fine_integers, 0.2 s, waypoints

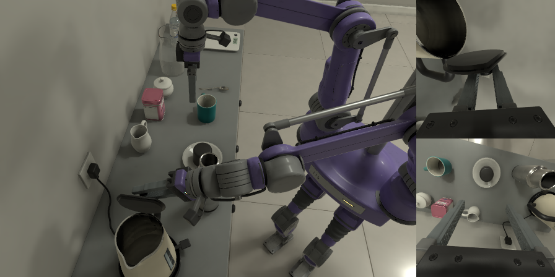R 375 -400 363, 0 -1 -100, 62 78 0, 80. L 652 -238 290, 64 -62 -45, 37 -27 89, 23. Camera 755 127 936, -40 -48 -78, -78 62 2
37509,-40035,36252,10359,29604,-73,8000,65156,-23804,29024,18819,8702,4547,2321

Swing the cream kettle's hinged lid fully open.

37493,-40059,36237,10358,29605,-71,8000,65041,-23948,28922,18898,8452,4780,2016
